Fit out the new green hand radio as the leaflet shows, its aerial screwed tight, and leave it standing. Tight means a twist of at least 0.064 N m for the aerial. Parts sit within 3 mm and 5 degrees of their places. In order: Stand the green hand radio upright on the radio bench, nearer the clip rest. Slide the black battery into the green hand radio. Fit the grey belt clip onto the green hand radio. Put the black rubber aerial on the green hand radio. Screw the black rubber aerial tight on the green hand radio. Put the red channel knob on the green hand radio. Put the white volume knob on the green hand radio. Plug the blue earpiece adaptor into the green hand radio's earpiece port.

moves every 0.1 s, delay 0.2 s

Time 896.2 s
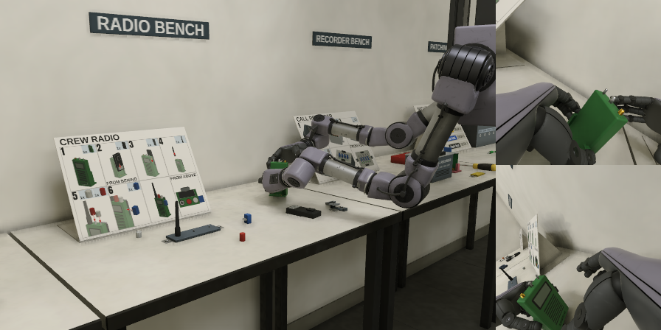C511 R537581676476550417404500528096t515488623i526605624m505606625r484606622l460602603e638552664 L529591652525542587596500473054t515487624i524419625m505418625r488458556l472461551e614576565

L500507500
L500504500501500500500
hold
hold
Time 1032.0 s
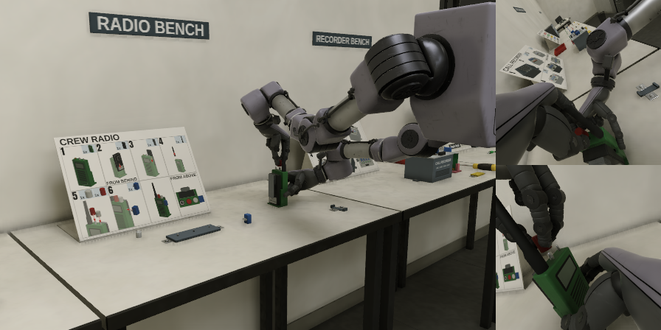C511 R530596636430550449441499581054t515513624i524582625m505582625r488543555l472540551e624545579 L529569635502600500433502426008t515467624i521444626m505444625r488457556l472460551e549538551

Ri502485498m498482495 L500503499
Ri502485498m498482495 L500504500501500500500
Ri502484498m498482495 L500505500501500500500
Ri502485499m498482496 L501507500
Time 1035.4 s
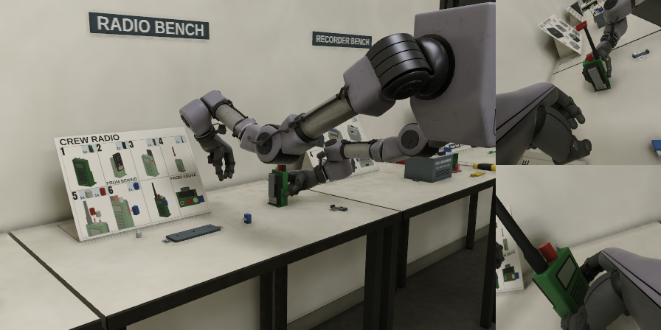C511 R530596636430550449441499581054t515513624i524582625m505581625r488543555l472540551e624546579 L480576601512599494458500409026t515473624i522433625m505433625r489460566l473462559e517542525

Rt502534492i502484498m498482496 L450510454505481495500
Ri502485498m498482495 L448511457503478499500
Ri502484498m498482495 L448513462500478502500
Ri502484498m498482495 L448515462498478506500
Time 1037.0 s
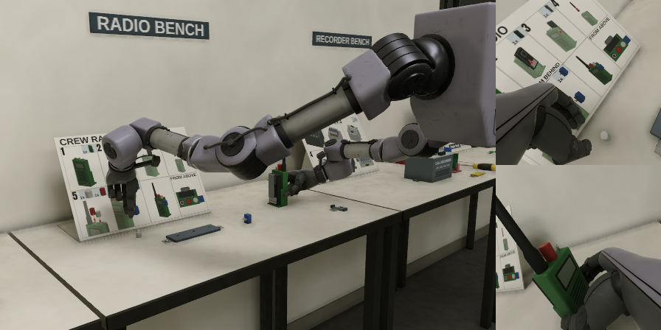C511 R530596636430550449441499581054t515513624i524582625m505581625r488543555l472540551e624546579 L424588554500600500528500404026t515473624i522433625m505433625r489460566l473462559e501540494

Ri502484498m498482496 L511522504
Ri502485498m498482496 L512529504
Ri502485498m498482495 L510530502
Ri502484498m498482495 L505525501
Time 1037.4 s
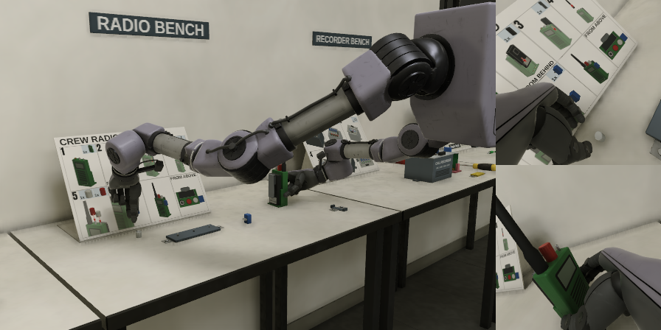C511 R530596636430550449441499581054t515513624i524582626m505581625r488543555l472540551e624546579 L427594555500600500528500404030t515476624i522431625m505431625r489460566l473462559e503544493

Ri502484498m498482495 L502516501
Ri502484498m498482495 L500506500
Ri502485498m498482496
Ri502484498m498482496
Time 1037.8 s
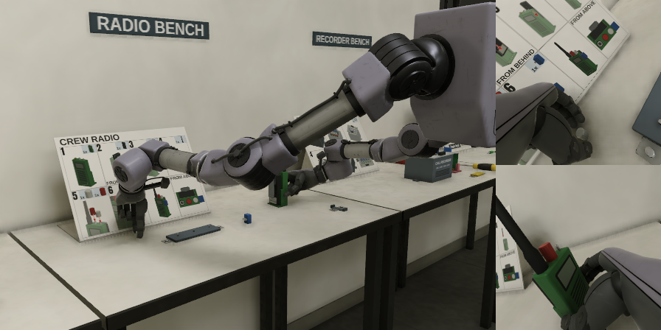C511 R530596636430550449441499581054t515513624i524582625m505581625r488543555l472540551e624546579 L429603556500600500528500404031t515476624i522431625m505431625r489460566l473462559e505545495

Ri502484498m498482496
Ri502485498m498482495 Lt500497500i500504500m500503500
Ri502485498m498482495 Lt500495500i500505500m500505500
Ri502484498m498482495 Li499505500
Ri502484498m498482496 Lt500496500i499505500m500505500
Ri502484498m498482496 Lt500497500i499505500m500505500
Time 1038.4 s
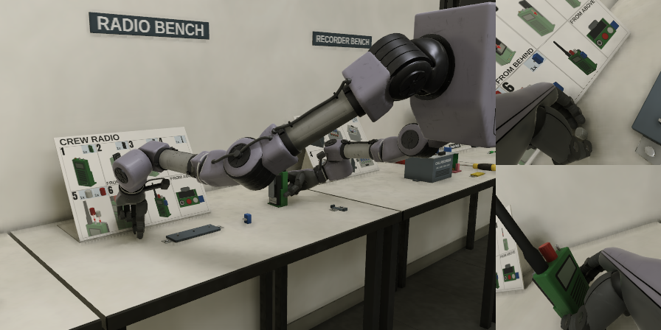C511 R530596636430550449441499581054t515513624i524582625m505581625r488543555l472540551e624546579 L429603556500600500528500404023t515473624i522435625m505434625r489460566l473462559e505545495

Ri502485498m498482496 Lt500497500i499506500m500505500
Ri502485498m498482495 Lt500497500i499506500m500505500
Ri502484498m498482495 Lt499496500i499506500m500505500
Ri502484498m498482495 Lt499496500i499506500m500505500
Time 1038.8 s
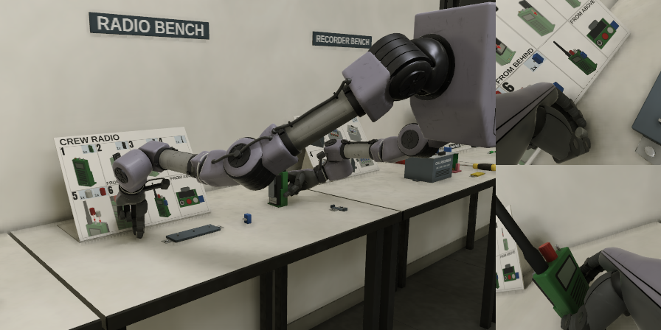C511 R530596636430550449441499581054t515513624i524582625m505582625r488543555l472540551e624546579 L429603556500600500528500404013t516469624i521441626m505440625r489460566l473462559e505545495

Ri502484498m498482496 Lt500498499i500503499m500501499
Ri502485498m498482496 Lt501491498i500504498m500503498r500500499l500500499
Ri502485498m498482496 Lt502485495i500506497m500505497r500500497l500500497
Ri502484498m498482495 Lt502484495i499507497m500507497
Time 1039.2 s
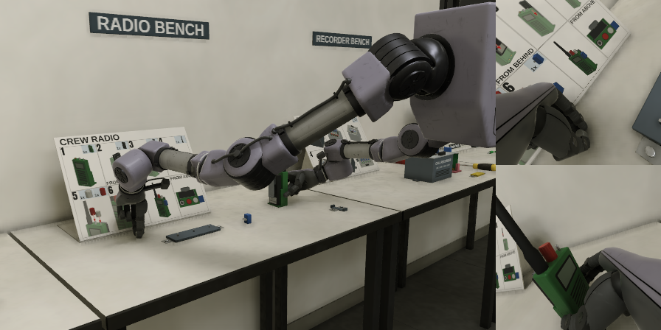C511 R530596636430550449441499581054t515513624i524582625m505581625r488543555l472540551e624546579 L429603556500600500528500404010t515469625i521445626m505443625r489460566l473462559e505545495

Ri502484498m498482495 Lt502484495i499509497m500508497r500500497l500500498
Ri502484498m498482495 Lr500500497l500500498
Ri502485498m498482496 Lm500509496l500500498
Ri502485498m498482496 Lr500500497l500500498
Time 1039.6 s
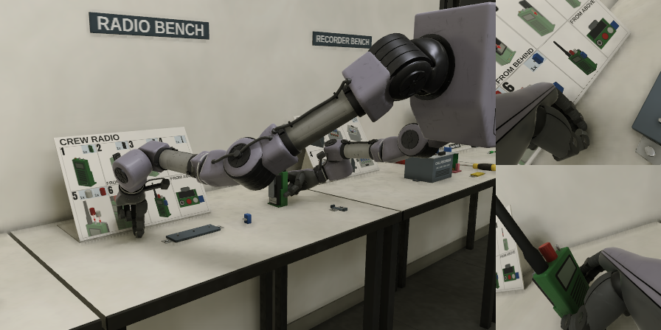C511 R530596636430550449441499581054t515513624i524582625m505581625r488543555l472540551e624546579 L429603556500600500528500404007t515466624i521446625m505443625r489460562l473462556e505545495

Ri502484498m498482495 L500496500
Ri502484498m498482495 L500487500m500508496r500499497l500499498
Ri502484498m498482495 L504477506499502500500
Ri502485499m498482496 L512471516498507500500
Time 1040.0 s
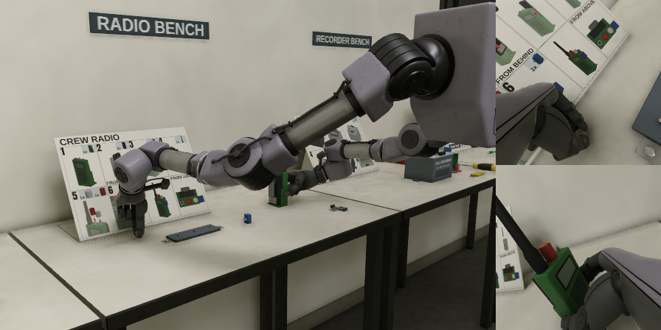C511 R530596636430550449441499581054t515513624i524582625m505582625r488543555l472540551e624545579 L429602556500600500528500404007t515466624i521446626m505443625r489460559l473462554e505545494

Ri502484499m498482496 L523473530497512498500r500499499l500499498
Ri502484498m498482496 L534477542496517497500
Ri502484498m498482495 L542482549495519495500
Ri502484498m498482496 L545484549495519494500
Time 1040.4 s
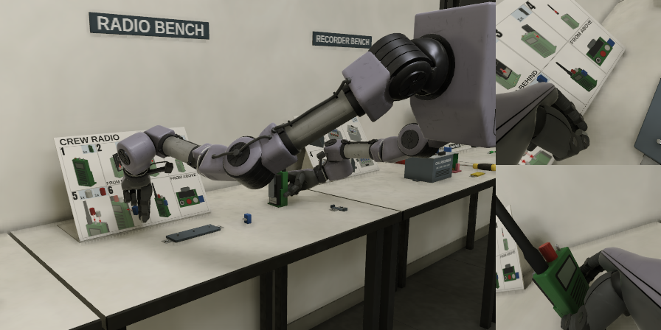C511 R530596635430550449441499581054t515513624i524582626m505582625r488543555l472540551e624546579 L436591564501600497517497401007t515466624i521446626m505443625r488458557l472461552e505544501

Ri502484498m498482495 L546484548495517494500
Ri502485498m498482496 L548483547495515494500
Ri502485498m498482496 L549485545496514494500
Ri502485498m498482496 L549488543497513495500
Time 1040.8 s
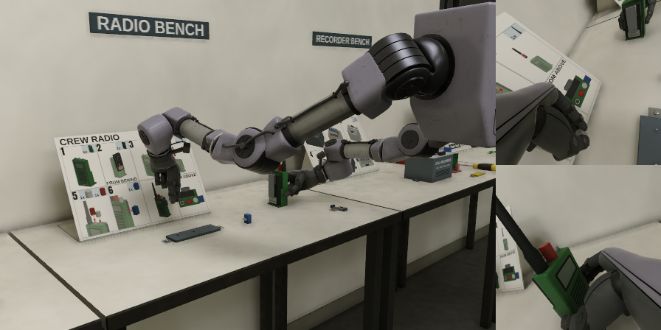C511 R530596636430550449441499581054t515513624i524582626m505581625r488543555l472540551e624546579 L454584584507599489491490401007t515466624i521446626m505443625r488458556l472461551e511540520

Ri502485498m498482495 L550490544499513497500
Ri502485498m498482495 L550490546500514498500
Ri502484498m498482495 L550490545502514499500
Ri502484498m498482495 L550490543503514500500
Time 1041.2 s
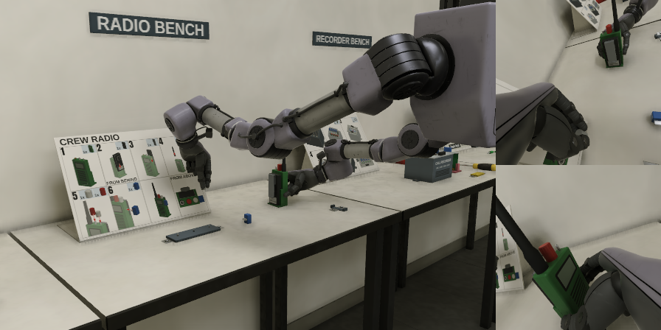C511 R530596636430550449441499581054t515513624i524582625m505582625r488543555l472540551e624546579 L475579602509598485471488405007t515466624i521446625m505443625r488458556l472461551e521535535

Ri502485498m498483496 L552490540505515500500
Ri502484498m498482496 L552487539506515501500
Ri502485498m498482496 L552486537507515502500
Ri502485498m498482496 L554485537507516503500
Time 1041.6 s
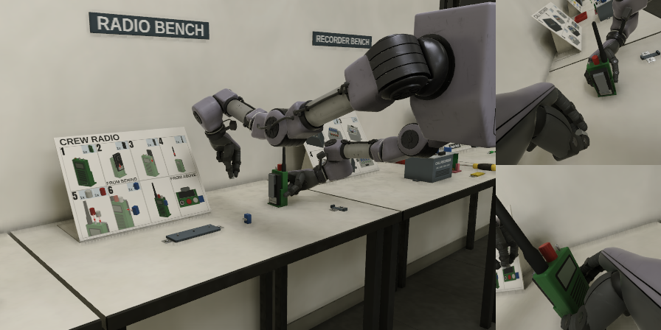C511 R530596636430550449441499581054t515513624i524582625m505581625r488543555l472540551e624545579 L496574620507599488452493413007t515466624i521446625m505443625r488458556l472461551e531531546

Ri502485498m498482495 L551487533507515502500
Ri502484498m498482495 L546490528506512502500
Ri502484498m498482495 L535498519505508501500
Ri502485498m498483496 L526504512
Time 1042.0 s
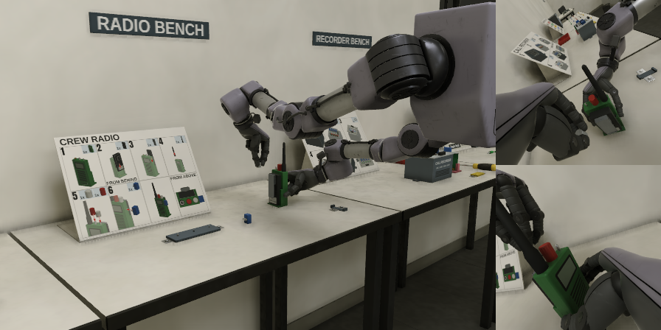C511 R530596636430550449441499581054t515513624i524582625m505581625r488543555l472540551e624546579 L517569635501600497434498425007t515466624i521446625m505443625r488458556l472461551e542527554

Ri502485498m498482496 L514506506
Ri502485499m498482496 L507504502
Ri502484498m498482495 L501501500
Ri502484498m498482495
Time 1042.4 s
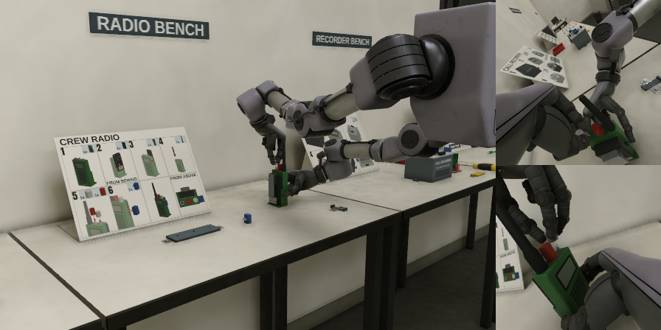C511 R530596636430550449441499581054t515513624i524582625m505582625r488543555l472540551e624545579 L527570640500600500430500428007t515466624i521446625m505443625r488458556l472461551e547527555

Ri502484498m498482495
Ri502484498m498482496
Ri502485498m498482496
Ri502485498m498482496 L500501499
Ri502484498m498482495 L500501498499500499500
Ri502485499m498482496 L500501498499500498500
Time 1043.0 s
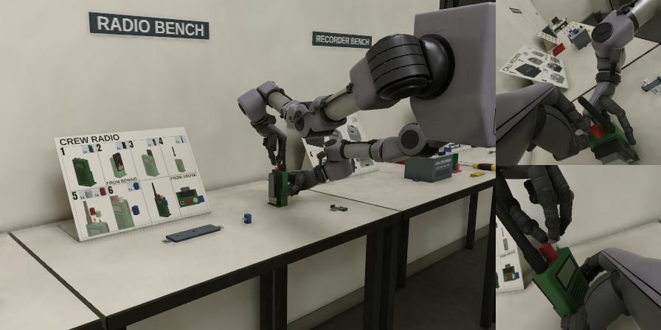C511 R530596636430550449441499581054t515513624i524582625m505581625r488543555l472540551e624546579 L527570640501600500430500428007t515466624i521446625m505443625r488458556l472461551e547528555

Ri502484498m498482495 L500501498500500498500
Ri502484498m498482496 L501503498500500498500
Ri502484498m498482496 L501504499
Ri502484498m498482496 L500505500
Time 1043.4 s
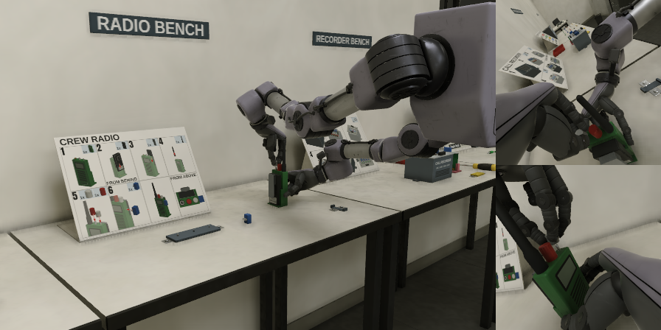C511 R530596635430550449441499581054t515513624i524582625m505582625r488543555l472540551e624546579 L527570639503600499431502428007t515466624i521446625m505443625r488458556l472461551e546528555

Ri502485498m498482495 L500506499
Ri502484498m498482495 L501508499i500506498r500499499l500499500
Ri502485498m498482495 L501509499
Ri502484498m498482496 L500506500
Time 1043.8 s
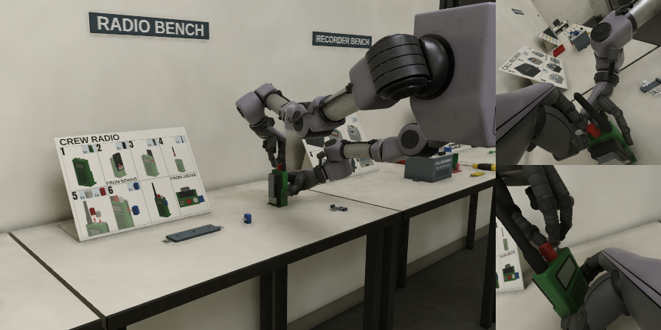C511 R530596635430550449441499581054t515513624i524582625m505582625r488543555l472540551e624546579 L527572639504600499431502428006t516466624i521447625m505443625r488458556l472460551e546528555

Ri502484498m498482496 L499506499
Ri502484498m498482496
Ri502484498m498482495 L500500499
Ri502484498m498482495
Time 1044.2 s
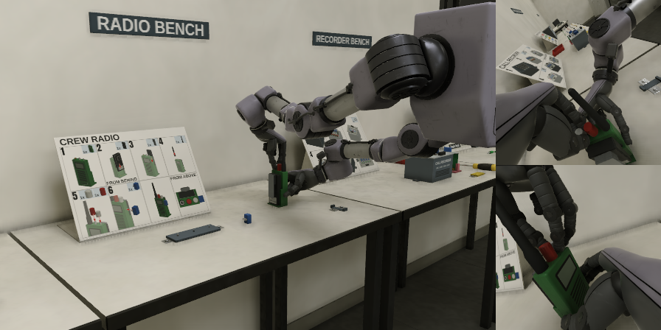C511 R530596636430550449441499581054t515513624i524582625m505582625r488543555l472540551e624545579 L527574639504600500430502428006t516465624i521446626m505443625r488457556l472460551e546528555

Ri502484498m498482495
Ri502484498m498482495
Ri502484498m498482496
Ri502484498m498482496
Ri502484498m498482495 Lt500488496m500508497
Ri502484498m498482495 Lt500495499i500503499m500503499
Ri502484498m498482495 Lt500501500i500499500m500500499
Ri502484498m498482495 L499501499500501500500m500499500
Ri502484498m498482496 L499500499t500501500i500499500
Ri502484498m498482496 L499493499i500499500m500499500
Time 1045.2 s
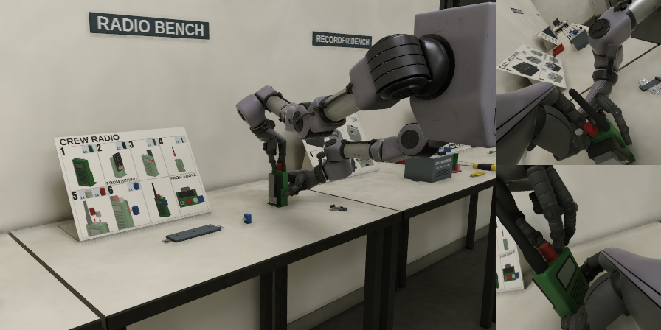C511 R530596636430550449441499581054t515513624i524582625m505582625r488543555l472540551e624545579 L527573639504600499430502428009t516467624i521444626m505441625r488457556l472460551e546528555

Ri502485498m498482495 L497485499500499500500t500502500i500498500m500498500
Ri502484498m498482495 L483479495499497500500t500506500i501493500m500494499r500501502l500501502
Ri502484498m498482495 L467479491498494501500t500507500i501488499m500493499r500501505l500501504
Ri502484498m498482495 L456488486495484503500t499505500i501492499m500495500r500501505l500501504
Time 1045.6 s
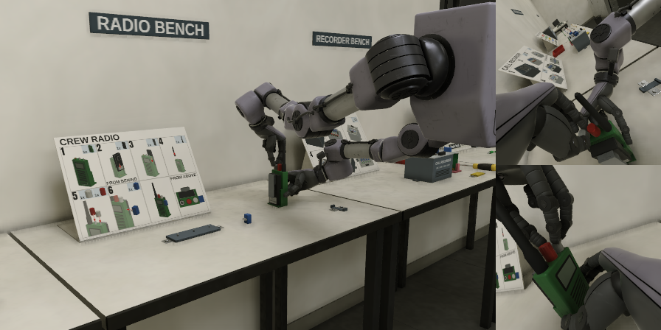C511 R530596635430550449441499581054t515513624i524582625m505582625r488543555l472540551e624545579 L524568638504600499431502427015t516469624i521441626m505438625r488457556l472460551e544527555

Ri502485498m498482496 L454502483492471505500t499501500r500501505l500501505
Ri502485498m498483496 L462517479491463505500r500501505l500501504
Ri502485498m498482496 L472526476493460504500r500501504l500501503
Ri502485499m498482496 L487536470497459502500r500501503l500501502
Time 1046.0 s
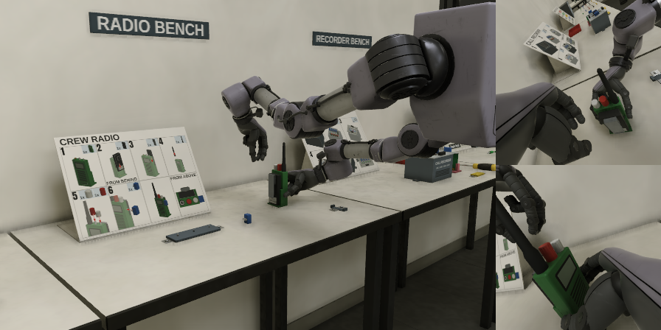C511 R530596636430550449441499581054t515513624i524582625m505581625r488543555l472540551e624546579 L507568631500600490460491409026t515474624i522433625m505433625r489459563l473462557e540531551

Ri502484499m498482496 L500542462500459500500
Ri502485498m498482495 L508542453502462499500
Ri502484498m498482495 L508537445503462500500
Ri502484498m498482495 L502525437504463502500
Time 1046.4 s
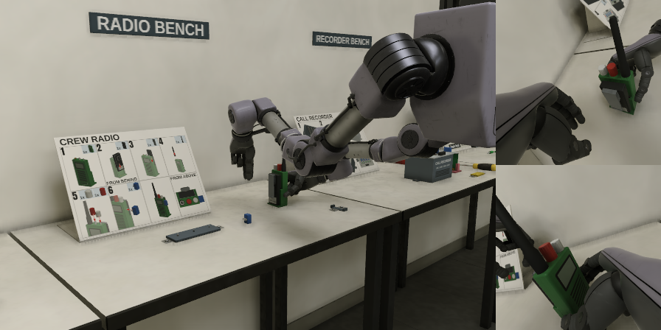C511 R530596636430550449441499581054t515513624i524582626m505582625r488543555l472540551e624545579 L504583617506599490516490402026t515473624i522433625m505433625r489460566l473463559e548557535

Ri502484498m498482495 L497512433505464504500
Ri502484498m498482496 L491500439504469505500
R500502500i502484498m498482496 L487493446504473506500
R500501500i502484498m498482496 L488491462503481505500
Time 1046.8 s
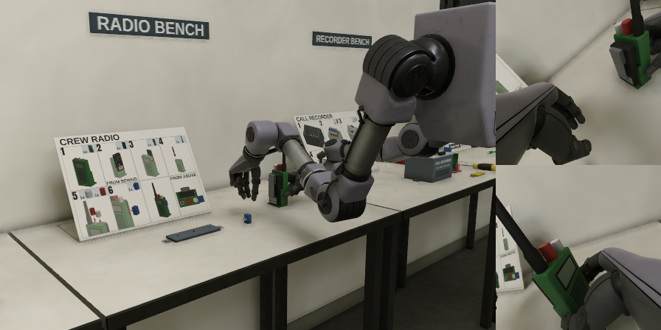C511 R530596635430550449441499581054t515513624i524582625m505582625r488543555l472540551e624545579 L503589591504600500562498421026t515473624i522433625m505433625r489460566l473463559e559574513

Ri502485498m498482496 L492493475501487504500
Ri502485498m498482495 L496496488500493502500
Ri502484498m498482495 L499498496
Ri502484498m498482495
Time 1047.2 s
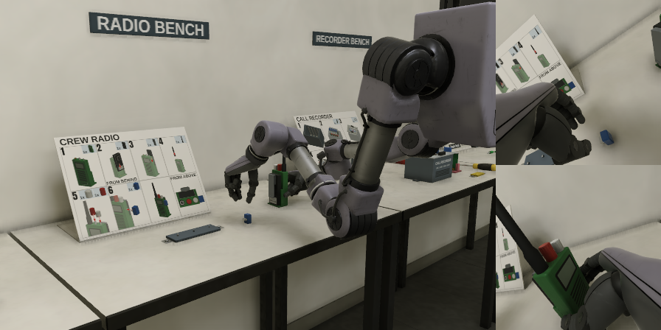C511 R530596635430550449441499581054t515513624i524582625m505582625r488543555l472540551e624545579 L499586580497600504577505436026t515473624i522433625m505433625r489460566l473463559e561578505

Ri502485498m498482496 L500500500
Ri502485498m498482496
Ri502485498m498482496 Lt500503500i500496501m500502499
Ri502485498m498482495 Lt500513502i502485503m500513489
Ri502485498m498482495 Lt500526502i502474502m500522472
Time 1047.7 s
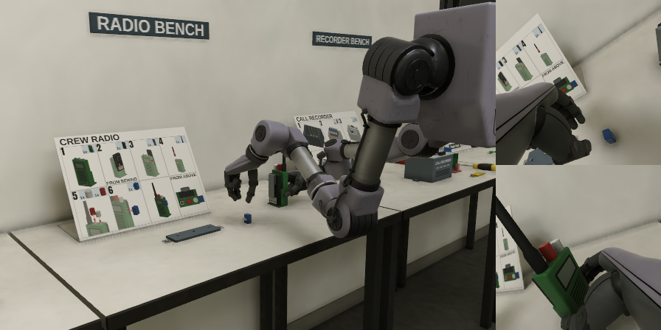C511 R530596635430550449441499581054t515513624i524582625m505581625r488543555l472540551e624545579 L499585579497600504577504436026t515474624i522432625m505434625r489460566l473463559e561578505

Ri502485498m498482495 Lt500531499i502473499m500519459
Ri502485499m498482496 Lt500525496i502478496m500509467
Ri502485499m498482496 Li501488497m500501479
Ri502485498m498482496
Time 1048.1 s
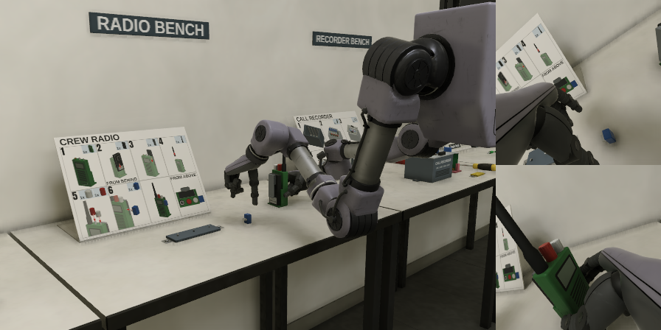C511 R530596635430550449441499581054t515513624i524582625m505581625r488543555l472540551e624545579 L499585579497600504577504436062t515506625i525400626m505457583r489460566l473463559e561578505

Ri502484498m498482496
Ri502484498m498482495
Ri502485498m498482495
Ri502485498m498482496
Ri502485498m498482496 L501504502500499500500t500491502i499507501
Ri502485498m498482496 L504512506500497500500t500487502i499510501
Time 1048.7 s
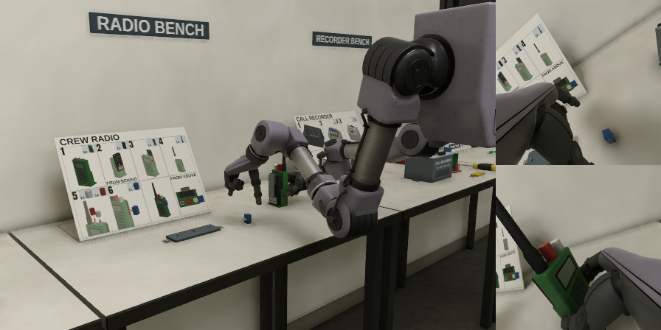C511 R530596635430550449441499581054t515513624i524582625m505581625r488543555l472540551e624546579 L499585579497600504577504436072t515512623i526395625m505456575r489460566l473463559e561578505

Ri502485498m498482495 L507522509500496500500t500486501i499511500
Ri502485498m498482495 L508530510500495500500t500488500i499510500
Ri502485498m498482496 L506530508t500490500i499510500
Ri502485498m498482496 L504526505500498501500t500490500i499510500
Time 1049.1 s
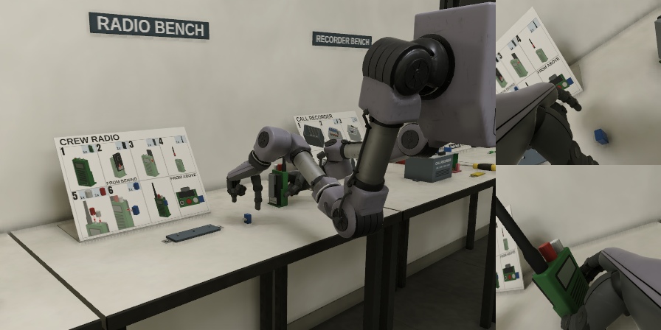C511 R530596635430550449441499581054t515513624i524582625m505581625r488543555l472540551e624546579 L501593583498600503580504440049t515496624i525409625m505456575r489460566l473463559e566578507

Ri502485499m498482496 L501516501t500490500i499511500
Ri502485499m498482496 L500508499t500489500i499511500
Ri502484498m498482495 Lt500491500i499511500
Ri502484498m498482495 L500500500t500493500i499505500
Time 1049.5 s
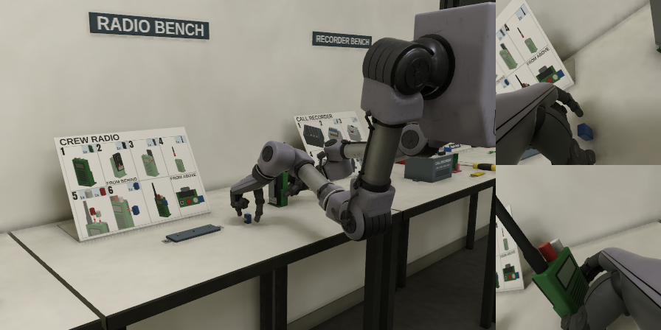C511 R530596635430550449441499581054t515513624i524582626m505582625r488543555l472540551e624545579 L502601584497600503581505441029t515484625i523423626m505456575r489460566l473463559e569579505

Ri502484498m498482496 Lt500499500i499504500
Ri502485498m498482496 Lt500498500
Ri502485498m498482496 Lt501497499i500505499m500500499
Ri502485498m498482496 Lt500498500i500502500
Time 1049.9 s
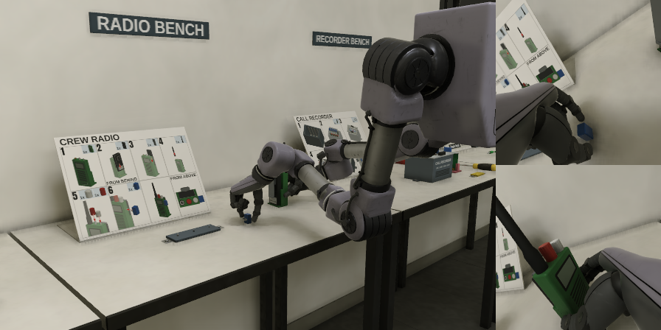C511 R530596635430550449441499581054t515513624i524582626m505581625r488543555l472540551e624546579 L502601584497600503581505441020t515478625i523430626m505456575r489460566l473463559e569579505

Ri502485498m498482495 Lt500496500i500504500
Ri502485498m498482495
Ri502485498m498482495 Lt500496500i500504500
Ri502485498m498482496 Lt500496500i500504500m500500501
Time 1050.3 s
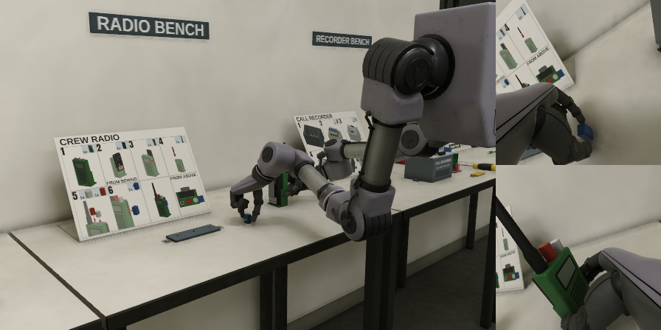C511 R530596635430550449441499581054t515513624i524582625m505581625r488543555l472540551e624546579 L502601584497600503581505441014t515474624i522434625m505456574r489460566l473463559e569579505

Ri502485498m498482496 Lt500496500i500504500
Ri502485498m498482496 Lt500496500i500504500
Ri502485498m498482495 Lt500496500i500504500
Ri502485498m498482495 Lt500498500i500501500
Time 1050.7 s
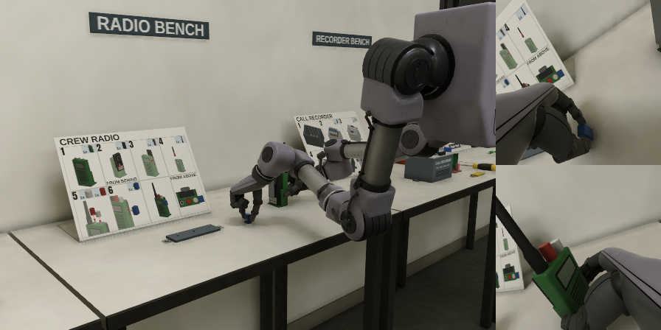C511 R530596635430550449441499581054t515513624i524582625m505581625r488543555l472540551e624545579 L502601584497600503581505441007t515469624i522438626m505456575r489460566l473463559e569579505

Ri502485499m498482496 Lt501495498i500505498m500500499
Ri502485499m498482496 Lt501490497i499510496m500500497r500500497l500500498
Ri502485498m498482496 Lt501486496i499514495
Ri502484498m498482495 Lm500500497r500500497l500500497
Ri502484498m498482495 Lm500500497r500500497
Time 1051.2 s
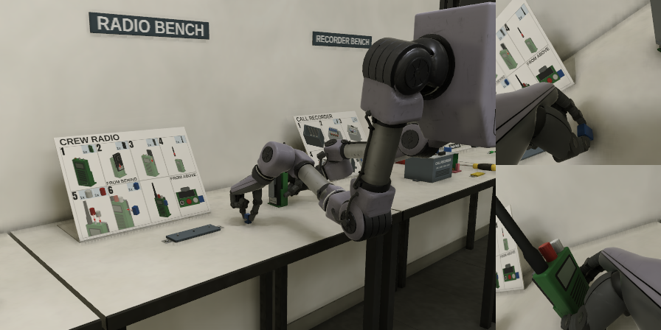C511 R530596635430550449441499581054t515513624i524582626m505582625r488543555l472540551e624546579 L502601584497600503581505441005t515468624i522440625m505456573r489460564l473463558e569579505

Ri502485498m498482495 Lt503487496m500500497l500500498
Ri502485498m498482496 Lm500500497r500500497l500500498
Ri502485498m498482496 L500499500
Ri502485498m498482496 L500492500t504487496m500500497r500499497l500499498
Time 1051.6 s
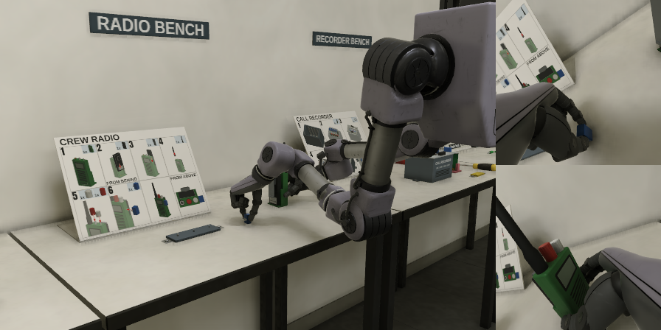C511 R530596635430550449441499581054t515513624i524582625m505581625r488543555l472540551e624546579 L502601584497600503581505441004t514467624i522440625m505456569r489460561l473463555e569579505

Ri502485498m498482495 L498483501500502500500
Ri502484498m498482495 L489475503500511501500m500500497r500499498l500499498
Ri502484498m498482495 L481472505499521501500
Ri502484498m498482495 L477473505498530501500
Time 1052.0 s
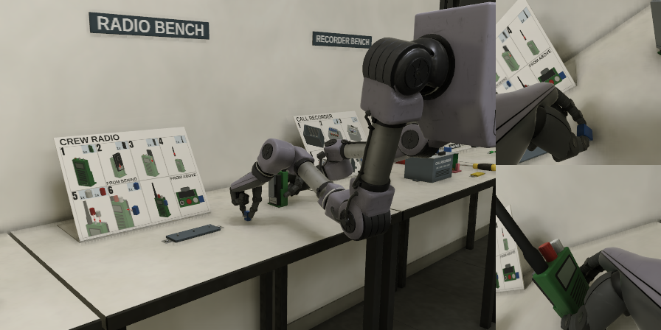C511 R530596635430550449441499581054t515513624i524582625m505582625r488543555l472540551e624545579 L501596584497600504579505439004t514467624i522440625m505456566r488459557l473462553e565578507

Ri502485498m498482496 L478476504497535501500m500499498r500499499l500499499
Ri502485498m498483496 L483481500496536500500
Ri502485499m498483496 L487485495496537499500
Ri502485499m498482496 L490489489495539498500
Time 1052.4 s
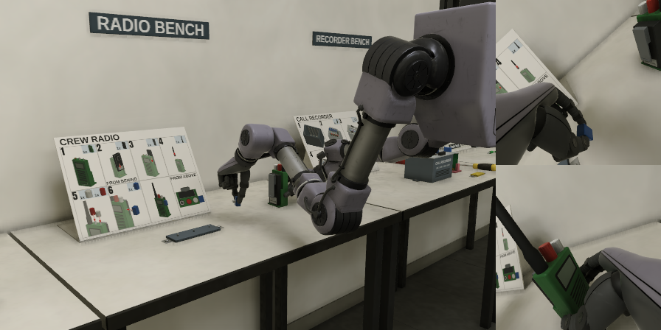C511 R530596636430550449441499581054t515513624i524582625m505581625r488543555l472540551e624546579 L493586586496600502547504412004t514467624i522440625m505456563r488458556l472461552e545574504

Ri502485498m498482496 L492493483495539498500
Ri502484498m498482496 L495497478496539497500
Ri502484498m498482496 L497502473496539495500
Ri502485498m498482495 L498507468497539494500
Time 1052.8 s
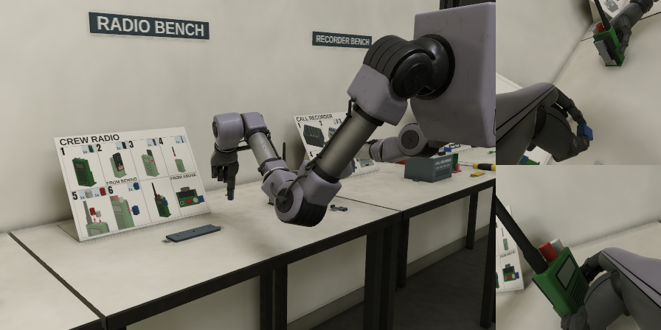C511 R530596636430550449441499581054t515513624i524582625m505581625r488543555l472540551e624546579 L489582581496600496494496400005t514467624i522440625m505455563r488458556l472460551e526566497

Ri502485498m498482495 L498511464499538494500
Ri502485498m498482496 L498517460502538494500
Ri502485498m498482496 L498522461504535494500
Ri502485498m498482496 L499526465505530495500
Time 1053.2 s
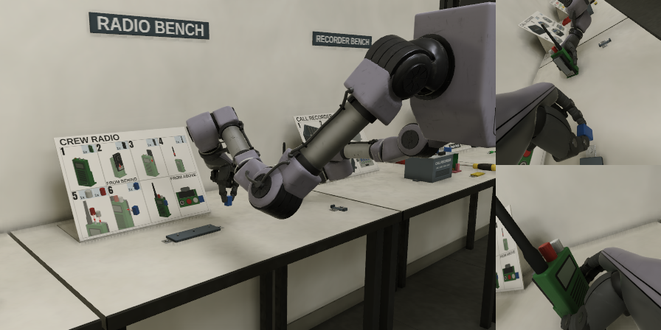C511 R530596636430550449441499581054t515513624i524582625m505581625r488543555l472540551e624546579 L488585568500600494443495418005t514467624i522440625m505455563r488458556l472460551e515558488

Ri502485498m498482495 L499528470505524496500
Ri502485498m498482495 L500524482504514498500
Ri502484498m498482495 L500520492502506499500
Ri502485499m498482496 L501515498
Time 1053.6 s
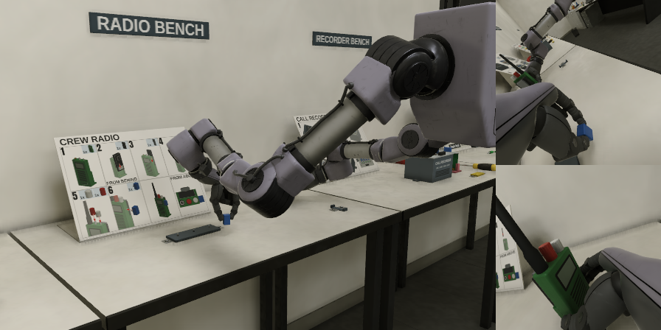C511 R530596636430550449441499581054t515513624i524582625m505582625r488543555l472540551e624545579 L488595555505600501415504447005t514467624i522440625m505455563r488458556l472460551e513557481

Ri502484499m498482496 L500511499
Ri502485498m498482496 L500506499
Ri502484498m498482495
Ri502484498m498482495
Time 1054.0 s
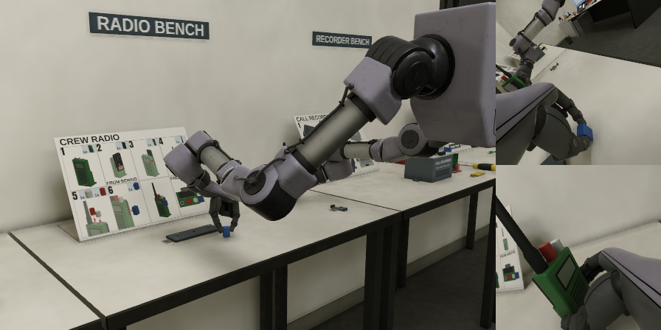C511 R530596636430550449441499581054t515513624i524582626m505582625r488543555l472540551e624545579 L488601553505600502414505449005t514467624i522440625m505455563r488458556l472460551e514558482

Ri502485498m498482495
Ri502485498m498482496 Lt503490497i499510496r500499500
Ri502485498m498482496 Lt501497499i500503499r500499500
Ri502485498m498482496 L500500500t500501500i500499500r500501500
Ri502485498m498482495 Lr500501500
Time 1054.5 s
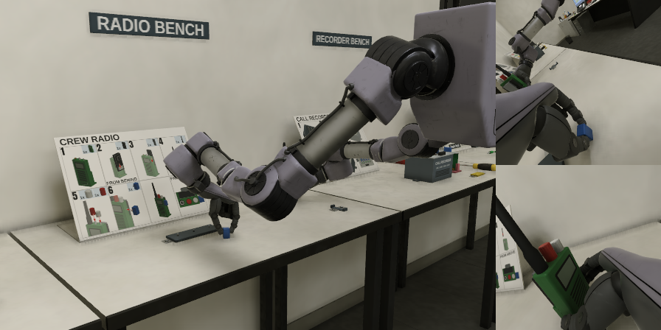C511 R530596636430550449441499581054t515513624i524582625m505581625r488543555l472540551e624546579 L488601554505600502414505449005t515467624i522440625m505455563r488457556l472460551e514558482

Ri502484498m498482495 L500500500500501500500i500499500
Ri502485498m498482495 L500500500t500501500
Ri502485498m498482496 Lt500503500i500497500
Ri502485498m498482496 Lt500507500i501493500m500501503r500501503l500501502
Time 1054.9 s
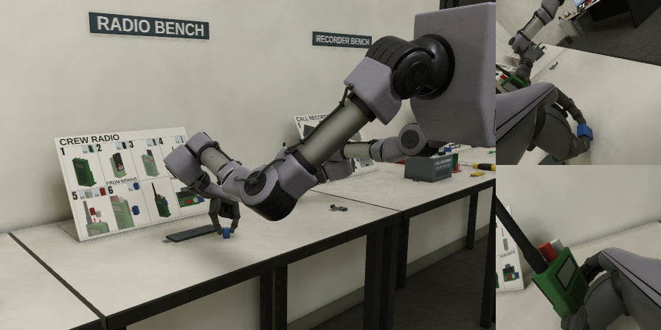C511 R530596636430550449441499581054t515513624i524582625m505581625r488543555l472540551e624545579 L488601554505600502414505450007t514469624i522438625m505455563r488458556l472460551e514558482

Ri502485499m498482496 L500498500t501507500m500501506r500501505l500501504
Ri502485498m498482495 L500491500m500500506r500500506l500501505
Ri502484498m498482495 L500483500499498501500t500502500m500500506r500501506l500501505
Ri502484498m498482495 L500475502497494503500m500500506r500501505l500501504
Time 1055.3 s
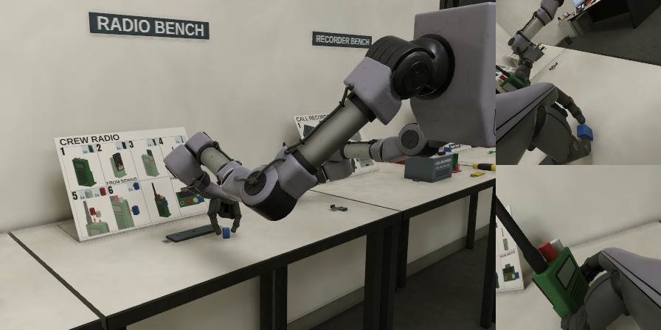C511 R530596636430550449441499581054t515513624i524582625m505582625r488543555l472540551e624545579 L488600554505600502414505450017t515476624i522432625m505456567r488459560l473461554e514558482

Ri502485498m498482496 L499472505494488505500
Ri502485498m498482496 L499478508491479508500
Ri502485498m498482496 L499486510490470511500m500500501
Ri502485499m498482496 L499492510491465511500
